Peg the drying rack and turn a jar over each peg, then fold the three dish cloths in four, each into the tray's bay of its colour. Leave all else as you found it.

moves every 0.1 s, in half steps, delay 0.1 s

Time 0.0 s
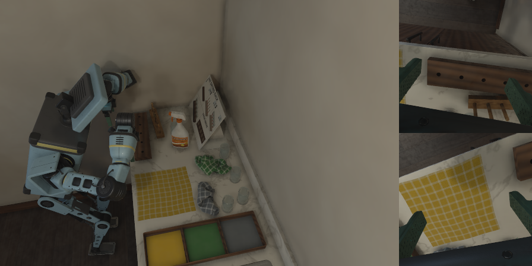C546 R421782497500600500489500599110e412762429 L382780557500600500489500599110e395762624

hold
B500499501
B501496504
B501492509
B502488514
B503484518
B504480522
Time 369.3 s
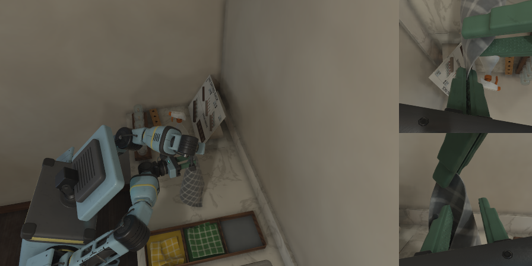C546 R498759466592506538539482410035e445742369 L498750474510579560401500516002e428733473

hold
hold
hold
hold
hold
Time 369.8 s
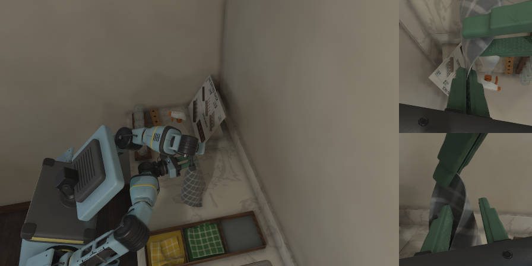C546 R498759466592506538539482410035e445742369 L498750474510579560401500516002e428733473

hold
hold
hold
hold
hold
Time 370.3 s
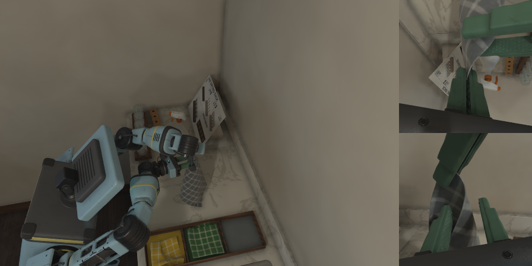C546 R498759466592506538539482410035e445742369 L498750474510579560401500516002e428733473

hold
hold
hold
hold
hold
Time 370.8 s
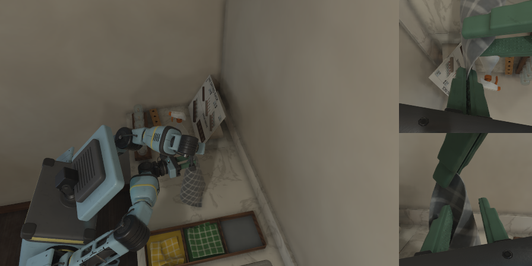C546 R498759466592506538539482410035e445742369 L498750474510579560401500516002e428733473

hold
hold
hold
hold
hold
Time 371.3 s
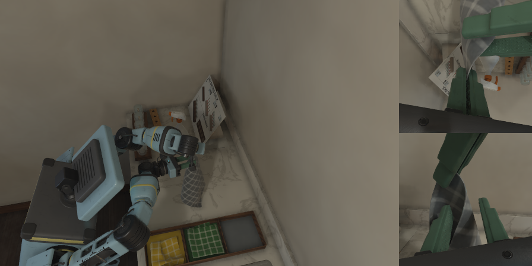C546 R498759466592506538539482410035e445742369 L498750474510579560401500516002e428733473

hold
hold
hold
hold
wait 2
R499500502500500500497
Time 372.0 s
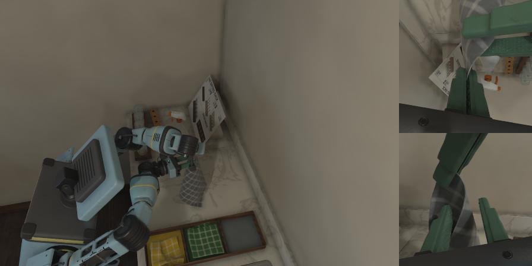C546 R498759466592506538539482410035e445742369 L498750474510579560401500516002e428733473

R498500504500500500496
R498500506
R498500506500500500497
R500500504
R500500504500500500497
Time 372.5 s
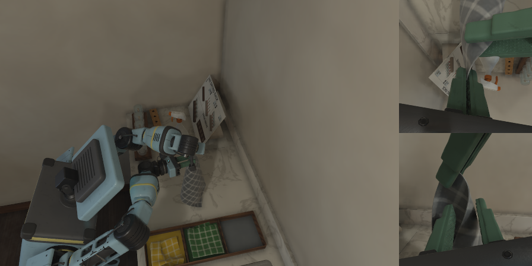C546 R497759467592506538539482410028e445742370 L498750474510579560401500516002e428733473

R498500504
R498502504500500500497
R498502504
R498502504500500500497
hold
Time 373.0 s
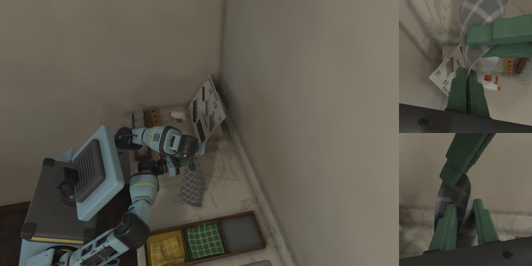C546 R497759469592506538539482410022e445742371 L498750474510579560401500516002e428733473

R499500502500500500497
hold
R500500500500500500497
hold
R500500500500500500497
